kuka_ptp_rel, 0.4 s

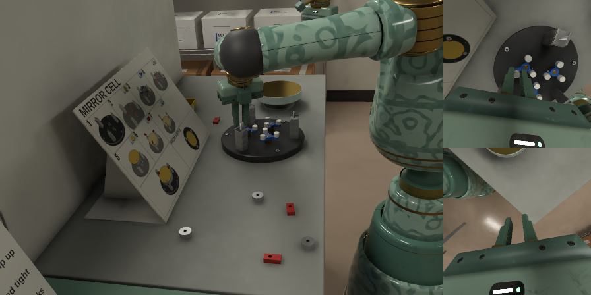R joints 106 72 -103 121 -121 103 -55, 388 -329 159, 0 0 -100, 95 -31 0, 22. L joints 93 39 -103 106 104 -81 46, 466 145 74, 10 -10 -99, -73 -68 0, 13. Torso joints 371. Base. Camera -18 1125 587, 43 -77 -48, -89 -45 -8

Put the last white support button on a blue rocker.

L: PTP_REL {A1 -0.88, A2 -0.28, A3 -0.14, A4 -0.46, A5 -1.02, A6 0.62, A7 -0.17}
L: GRIP(0.1)
